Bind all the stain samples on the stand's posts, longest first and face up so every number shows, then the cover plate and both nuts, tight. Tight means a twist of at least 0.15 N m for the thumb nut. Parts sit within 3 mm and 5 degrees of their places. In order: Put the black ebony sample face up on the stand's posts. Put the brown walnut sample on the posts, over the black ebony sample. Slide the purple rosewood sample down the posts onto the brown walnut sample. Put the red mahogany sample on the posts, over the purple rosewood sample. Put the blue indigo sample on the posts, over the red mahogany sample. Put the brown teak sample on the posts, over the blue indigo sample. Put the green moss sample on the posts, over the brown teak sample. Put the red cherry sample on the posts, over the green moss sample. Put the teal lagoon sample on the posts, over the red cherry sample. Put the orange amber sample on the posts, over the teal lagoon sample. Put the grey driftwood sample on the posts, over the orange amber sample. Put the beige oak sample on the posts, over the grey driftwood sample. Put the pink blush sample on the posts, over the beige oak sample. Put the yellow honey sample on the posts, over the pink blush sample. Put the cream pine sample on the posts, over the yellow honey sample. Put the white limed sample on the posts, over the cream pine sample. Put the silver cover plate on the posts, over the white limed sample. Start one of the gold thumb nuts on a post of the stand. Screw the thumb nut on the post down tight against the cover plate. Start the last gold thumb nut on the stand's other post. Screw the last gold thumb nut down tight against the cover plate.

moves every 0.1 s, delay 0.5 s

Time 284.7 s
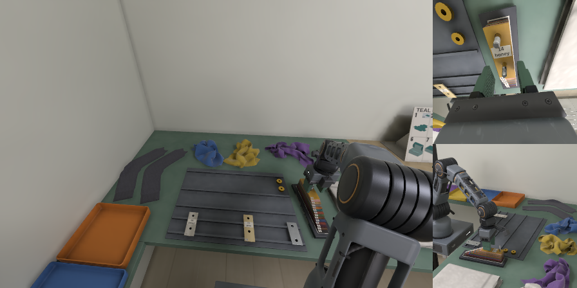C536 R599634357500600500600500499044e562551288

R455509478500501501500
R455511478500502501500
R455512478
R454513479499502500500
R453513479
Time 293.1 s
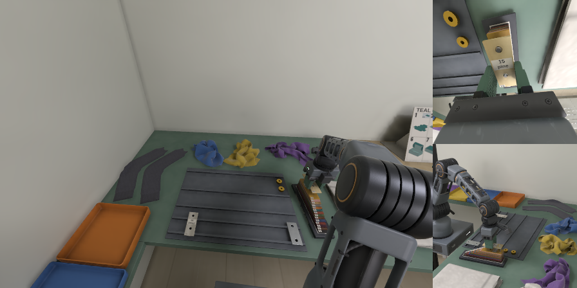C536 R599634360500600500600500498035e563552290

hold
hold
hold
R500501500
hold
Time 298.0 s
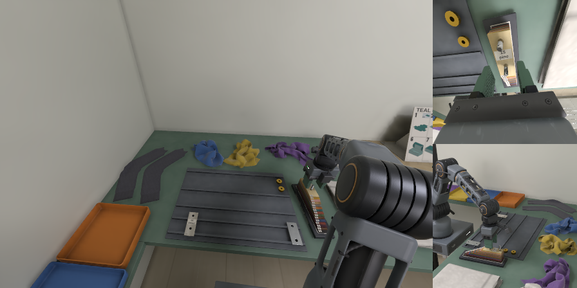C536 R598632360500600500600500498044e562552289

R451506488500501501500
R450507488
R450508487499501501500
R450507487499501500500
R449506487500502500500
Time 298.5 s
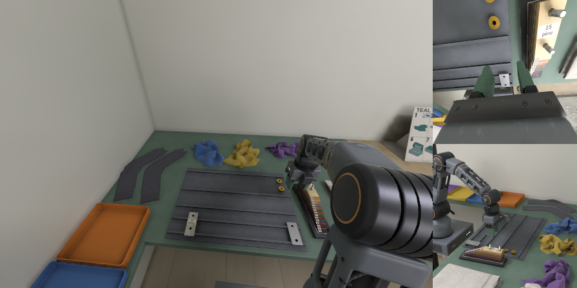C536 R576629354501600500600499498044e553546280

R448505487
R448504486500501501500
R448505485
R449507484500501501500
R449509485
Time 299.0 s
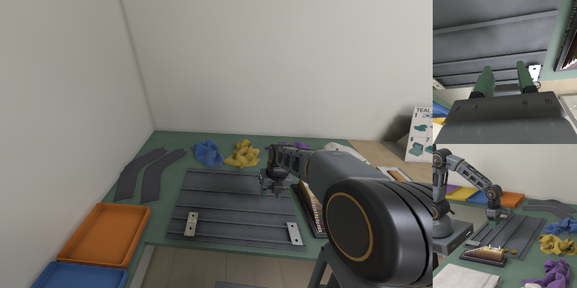C536 R549633348501600500600499496044e546544273

R449509487
R448509489499501501500
R447508489
R446508488500501501500
R449507489
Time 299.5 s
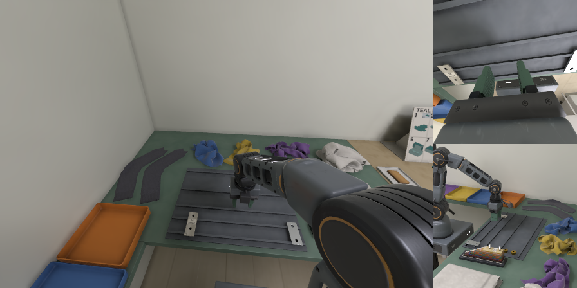C536 R522636340501600500600499494044e542543269

R453508491500501500500
R463511493
R473515494
R486516497
R494515499500500501500
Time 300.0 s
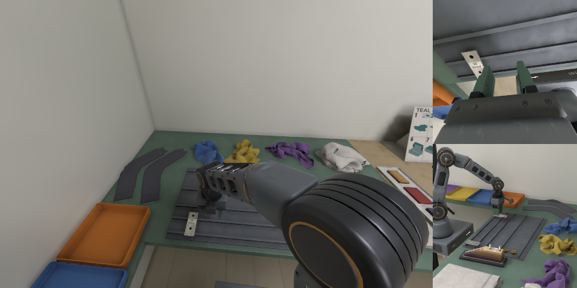C536 R495640333500600500600500492044e534545273

R498509499
hold
R500500500
hold
hold
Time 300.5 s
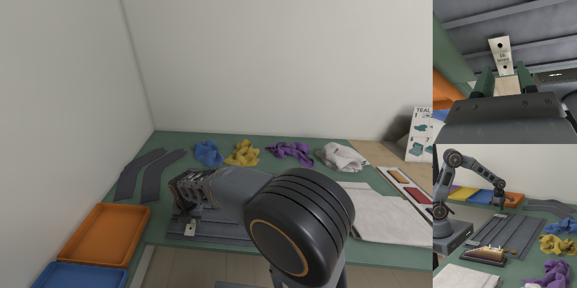C536 R477647329501600500600499491044e524548278

hold
R500503500
R501506500
R501508500
R501509500
R501509500
R500507500
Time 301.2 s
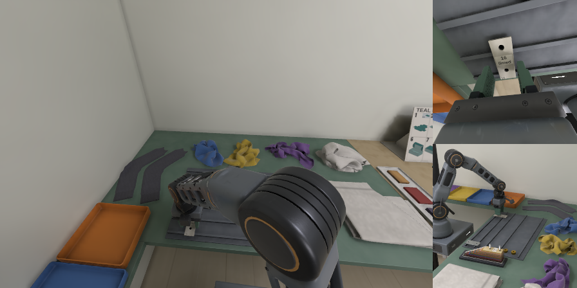C536 R477649329500600500600500491044e523549279

R500504499
R500503499
hold
hold
R500500500500500500492
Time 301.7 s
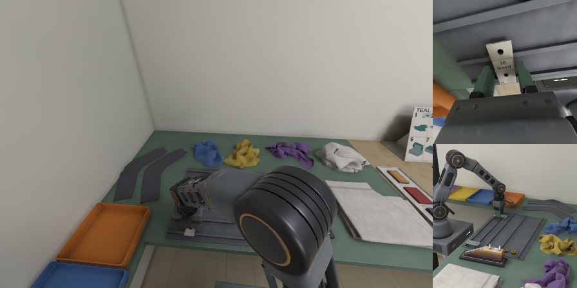C536 R477653329500600500600500491044e522550281

hold
R500500500500500500492
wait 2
R501499500500500500492
hold
R500500500500500500492
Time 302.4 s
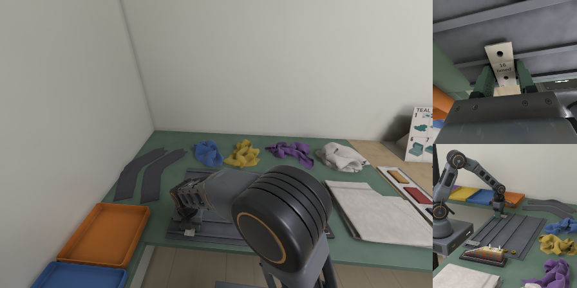C536 R477655329500600500600500491044e521550281

hold
hold
hold
hold
hold
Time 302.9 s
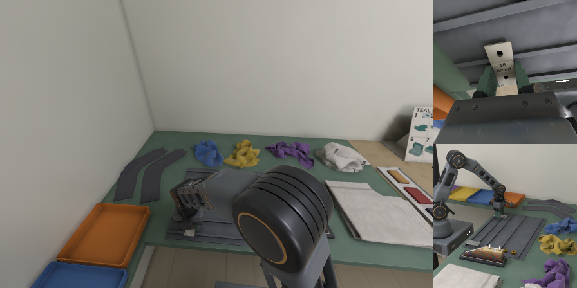C536 R477654329500600500600500491036e522550281

hold
R501494500
R501487500
R503479501
R505475502
R515472504
R526474507
R539482510
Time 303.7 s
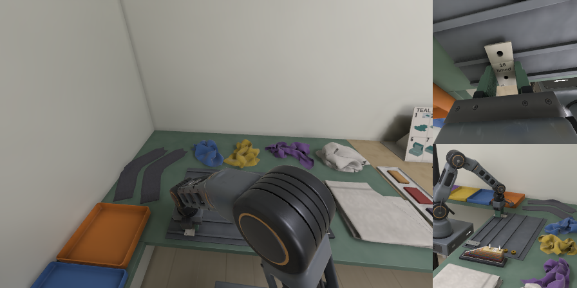C536 R478652329500600500600500491035e523549280

R548491512500499500500
R552494514
R552493516500499499500
R551494515500498499500
R551494514
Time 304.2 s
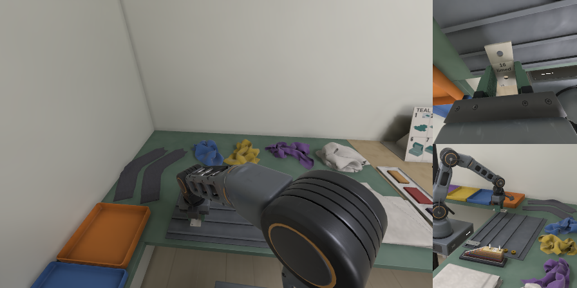C536 R486640331500600500600500491035e529546275

R553495513
R554495513500499499500
R553495514
R552493515500499499500
R551493515500499499500
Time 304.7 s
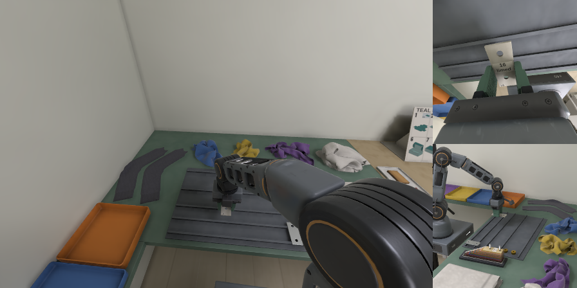C536 R513636339499600500600501494035e539544271

R552492515500499499500
R552492513501499499500
R552492512500498499500
R552494513
R554496514500499499500
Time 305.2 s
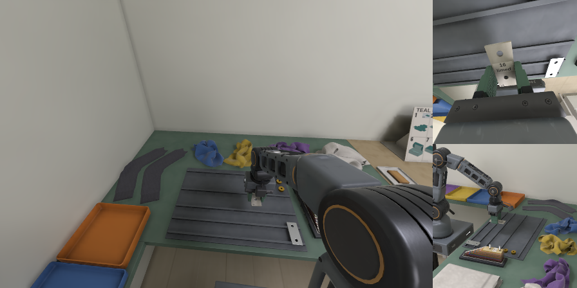C536 R540633346499600500600501495035e544543271

R554498515
R552498515
R548500515500499499500
R542501513
R534502511
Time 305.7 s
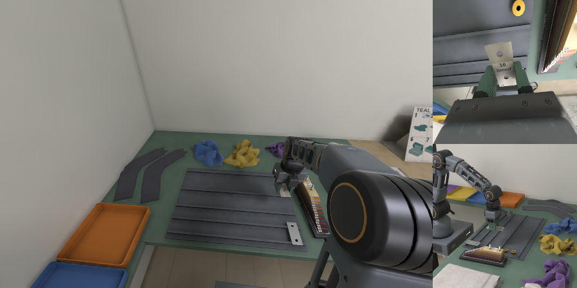C536 R568629353500600500600500498035e550545276

R527503509
R517505506
R510507503
R504507501
R501505501
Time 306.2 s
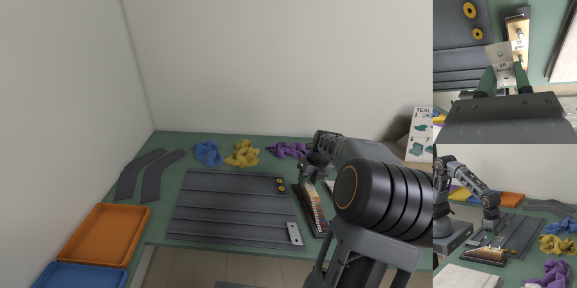C536 R592628360500600500600500499035e559549286

hold
hold
hold
R500501500
R499502500
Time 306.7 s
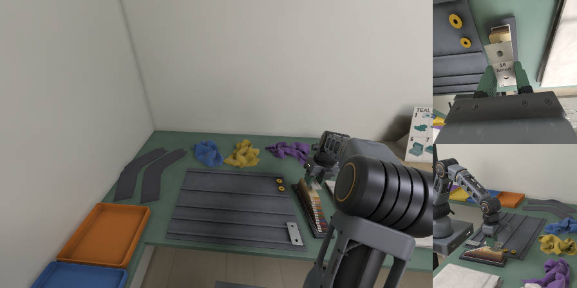C536 R599631362500600500600500499035e563552290

R500503500
R500504500
R500505500
R499507499
R499507500
R499506500
R499506500
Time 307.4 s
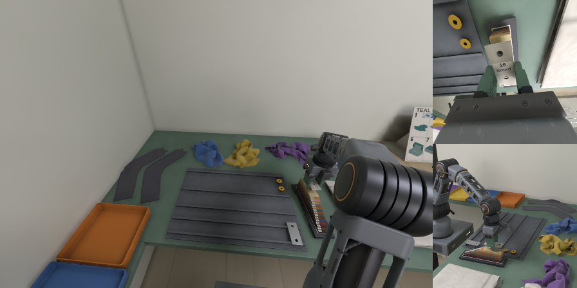C536 R599632362501600500600499499035e563553291

R499505499500500501500
R499504499
R500503500
hold
hold
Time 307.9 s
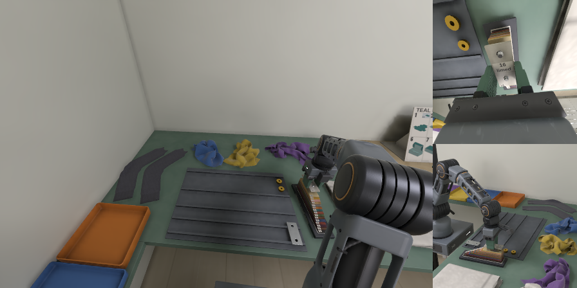C536 R599635362501600500600499498035e563553292

hold
R500501500
hold
R501501499
hold
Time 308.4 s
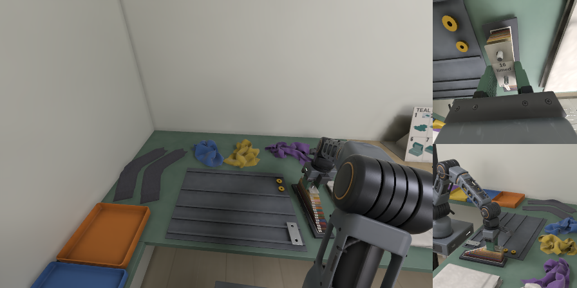C536 R599637362500600500600500498035e564553292

hold
R500500501
hold
R500501500
hold
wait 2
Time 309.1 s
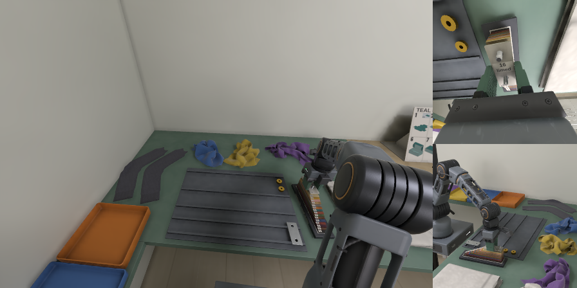C536 R599638361500600500600500498035e564554292

R499500500
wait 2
R500500499
hold
R501501500
R500502500
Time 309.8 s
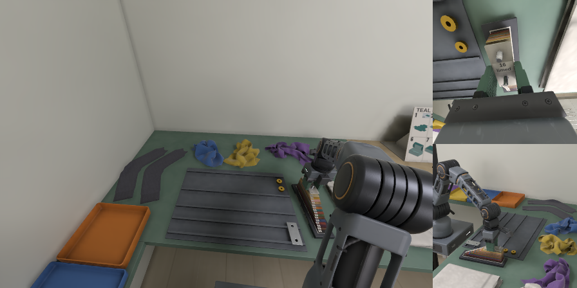C536 R599638362500600500600500498035e564554292

R500502500
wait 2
R500501500
R500502501
R500502501
hold
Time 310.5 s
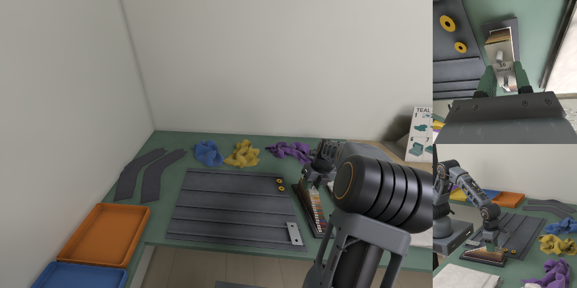C536 R599638361500600500600500498035e564554292

hold
R500500500500500500514
R500500500500500500509
hold
hold
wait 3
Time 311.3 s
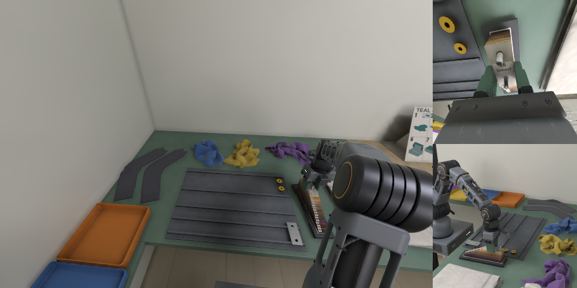C536 R599639362500600500600500498035e564554293

hold
R500494499
R500488499
R499481500
R497478498
R491482486
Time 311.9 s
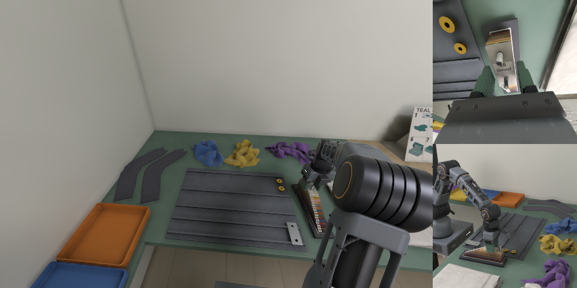C536 R599639362500600500600500498044e564554293

R484488473500501500500
R477495464
R474501460500502500500
R474508460499502500500
R475514462499502500500
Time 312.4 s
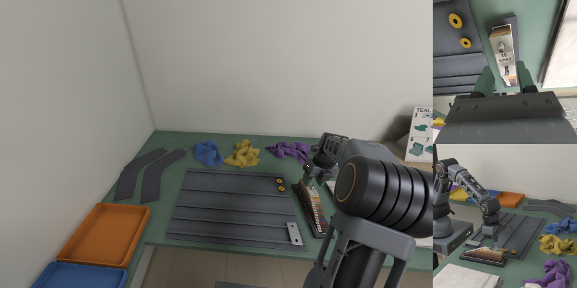C536 R598631361500600500600500498044e563552290

R476519463500502501500
R477521463500502501500
R478521465499502500500
R480521469499502500500
R485521477
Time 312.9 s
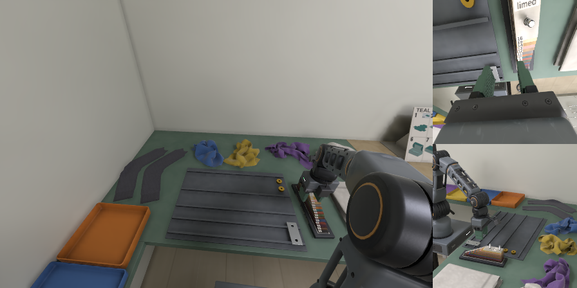C536 R586631341501600500600499495044e554545274

R490520485
R494518492
R497513497
R499507499
hold
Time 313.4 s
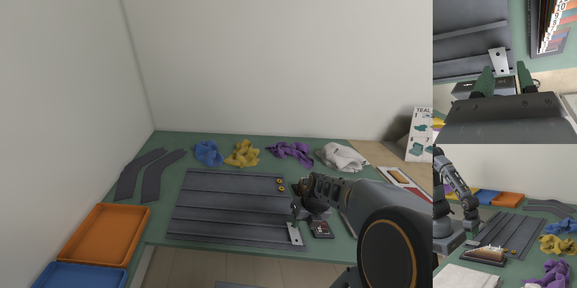C536 R574643323500600500600500492044e548542261

hold
hold
R500503501
R500506502
R499508502
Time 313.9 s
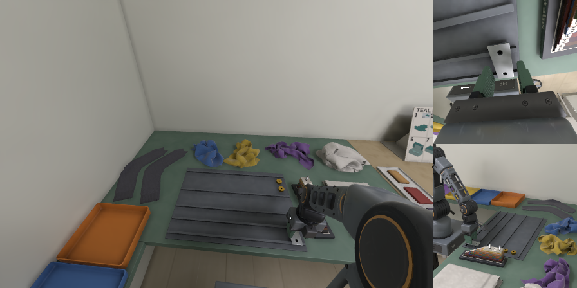C536 R572649320500600500600500492044e548542263

R498508502
R499507501
R500505501
R500503500
R500502500
hold
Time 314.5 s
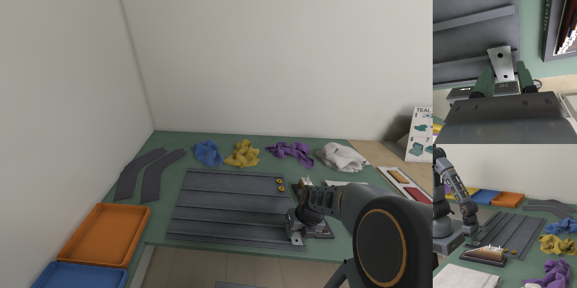C536 R572652321500600500600500492044e549542265

hold
R500500500500500500492
hold
R500500500500500500492
hold
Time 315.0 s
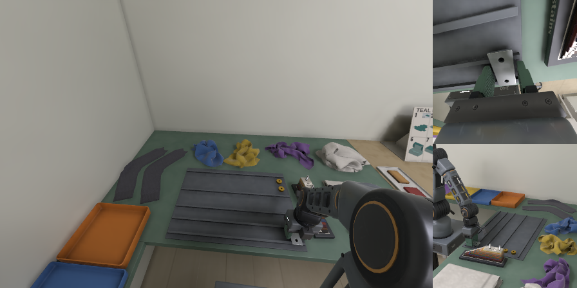C536 R572654321500600500600500492044e550543267

R500500500500500500492
hold
hold
R500500500500500500492
hold
hold
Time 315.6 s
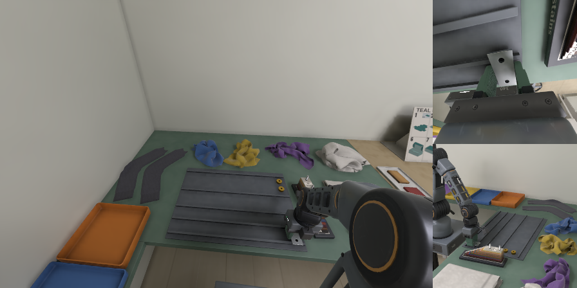C536 R572654321500600500600500492036e550543267

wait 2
R500495500
R499488500
R499480501
R500475501
R501469501
R502464501500499500500
R506460509
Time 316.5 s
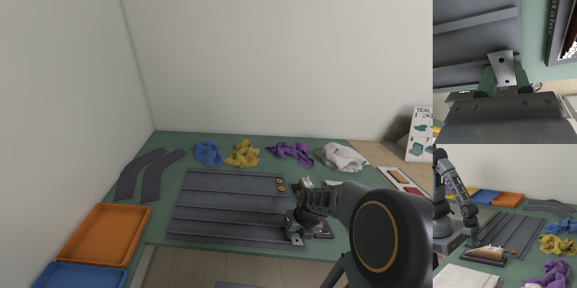C536 R572654321500600500600500492035e550543266

R511463518500498500500
R519475528
R525489536500498500500
R528497541500498500500
R527499543500498500500
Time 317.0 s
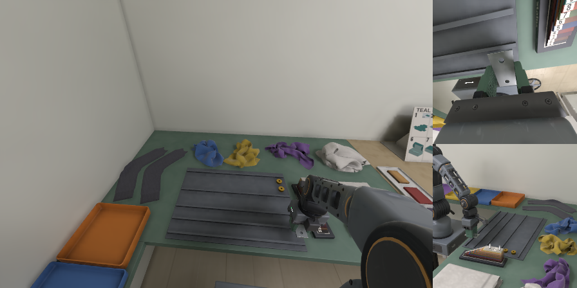C536 R572639322500600500600500492035e546542256

R526501542
R525504542500498499500
R522504538
R520503534501499500500
R518502528
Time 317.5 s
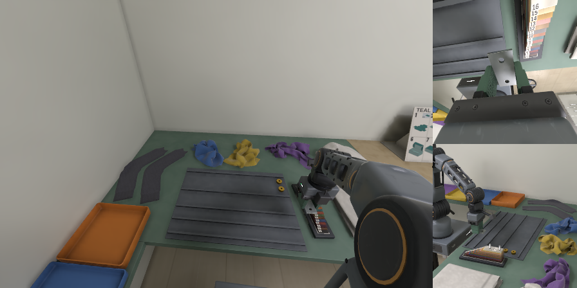C536 R582628337500600500600500496035e550543266

R515502523
R510504515
R505506508
R502506503
R500504501
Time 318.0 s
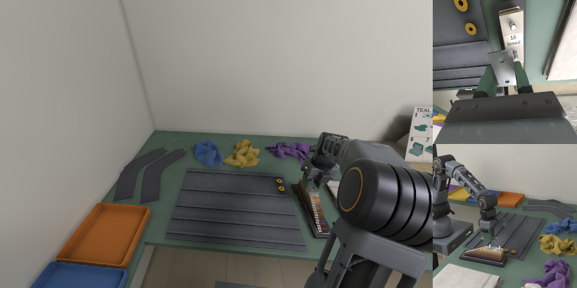C536 R594629357500600499600500498035e560549286

hold
hold
hold
R500501499
R501502498
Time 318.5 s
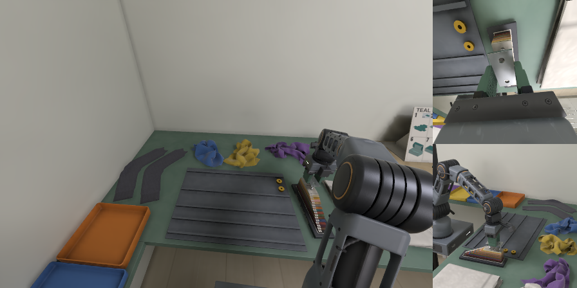C536 R599631364500600500600500498035e564554292

R501503499
R500503500
R500504501
R500506501
R501509501
R501512500
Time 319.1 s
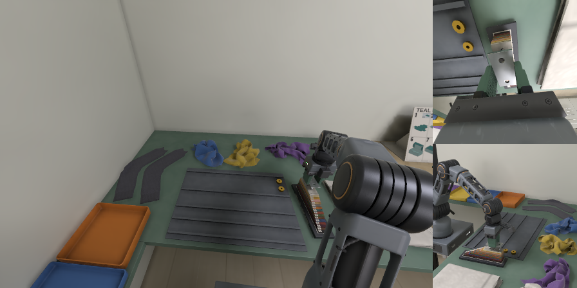C536 R599632364500600500600500498035e564554292

R500507499
R500504499
R500504499
R500503499
R500502499
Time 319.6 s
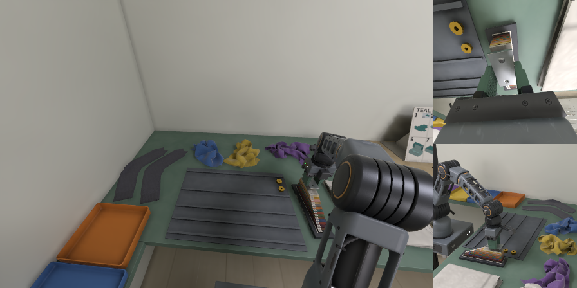C536 R599635364500600500600500498035e564554293

hold
hold
hold
hold
R499501499
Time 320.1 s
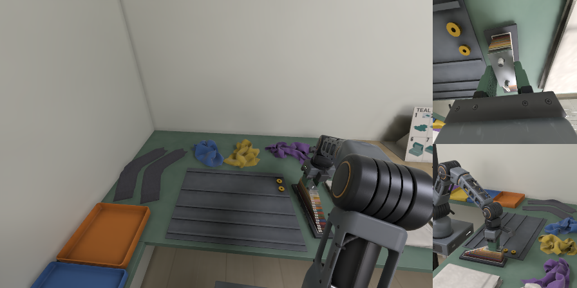C536 R599637364500600500600500498035e565555294

R499502499
R499502499
hold
R500501498
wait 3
R500501499
hold
hold
R500502499
hold
R499502498
hold
hold
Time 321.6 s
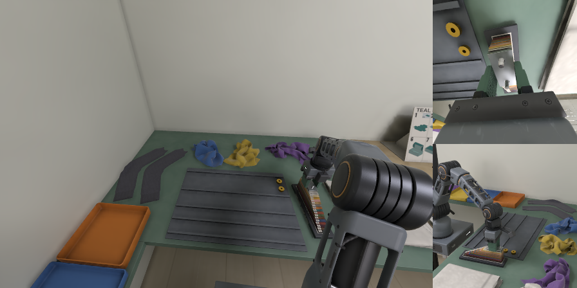C536 R599637364500600500600500498035e565555294

hold
R499503498
hold
hold
R500502499
R500501499
R500501500
hold
R499500501
hold
hold
R499501500
R499501499
hold
hold
R500501499
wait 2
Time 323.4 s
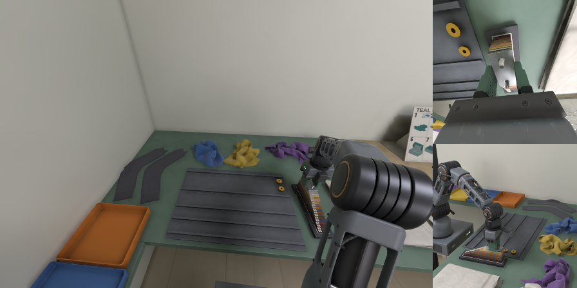C536 R599637364500600500600500498035e564555294

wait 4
R500502499
hold
hold
R500501500
hold
R500501501
hold
hold
R500501501
R501501501
hold
R500502500
hold
hold
R500500501
hold
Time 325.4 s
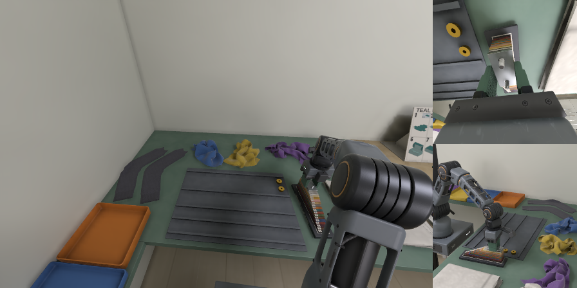C536 R599637365500600500600500498035e565555294

hold
R500500500500500500514
R500500500500500500509
hold
hold
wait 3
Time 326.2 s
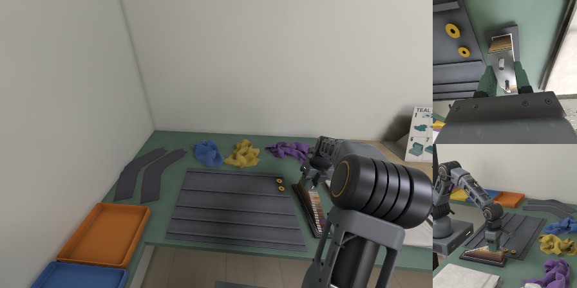C536 R599638365500600500600500498035e565555295

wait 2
R500496500
R500490500
R500483500
R497479501
R486483504
R473490507500500500497
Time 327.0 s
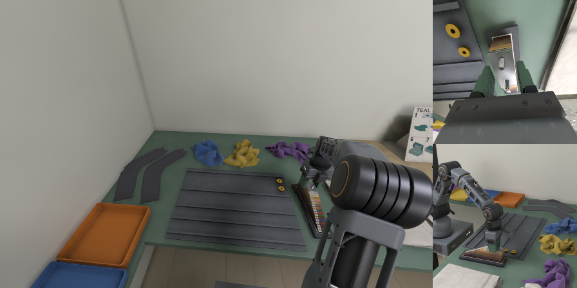C536 R599638365500600500600500498044e565555295

R463497510500500500507
R460502511500500500504
R462512510
R468521508500500500505
R480530505
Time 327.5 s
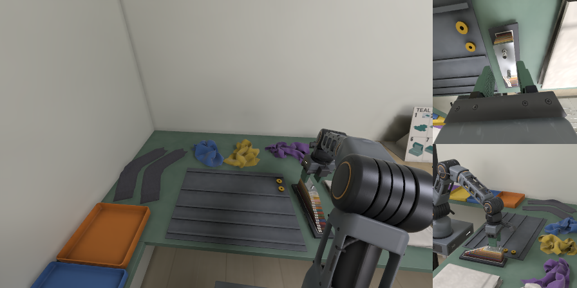C536 R597630365500600500600500498044e563553293

R492534502
R499531501
R500525501
R499519501
R500514500
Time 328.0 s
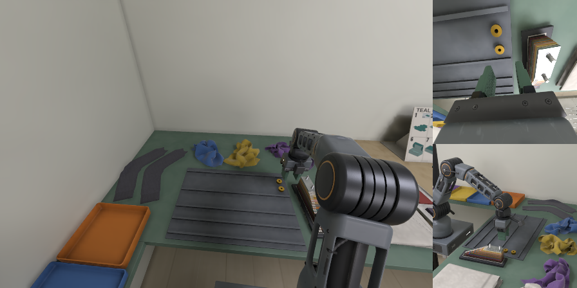C536 R578634370501600500600499498036e556553294

R500507500
hold
hold
R501503500
R502506500
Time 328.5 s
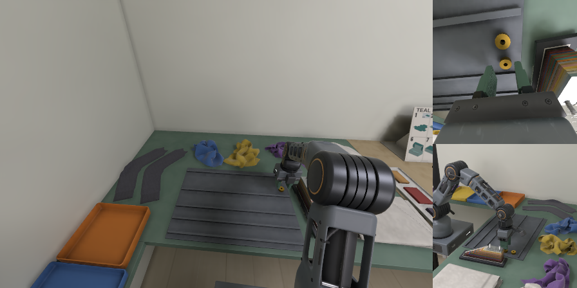C536 R575649371500600500600500498036e557557300

R502508500
R501508501
R500507500
R500506500
R500504500
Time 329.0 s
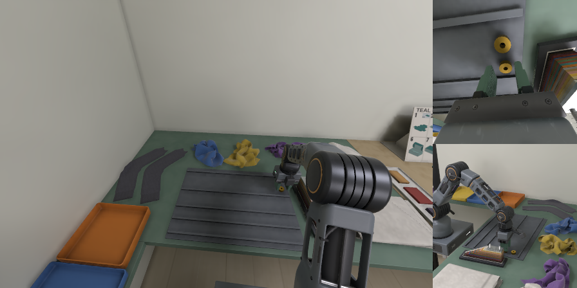C536 R576651371500600500600500498036e557557301

hold
hold
R500500500500500501492
hold
R500500500500500500492
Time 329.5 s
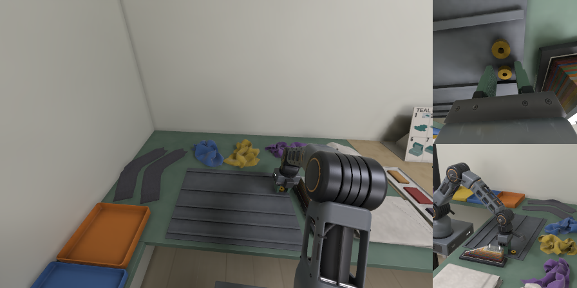C536 R576655371500600500600500498036e558559303

R500500500500500500492
R500500500500500500492
hold
R500500500500500500492
hold
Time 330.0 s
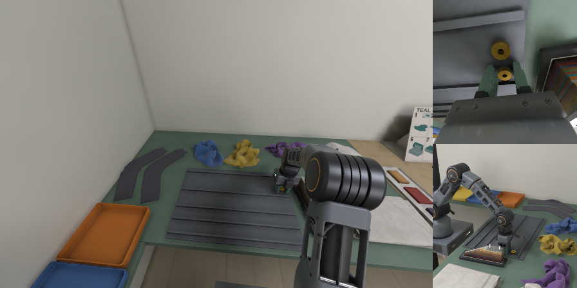C536 R576655371499600500600501498028e558559303

R500500500500500500492
hold
R500500500500500500492
hold
hold
R500494500
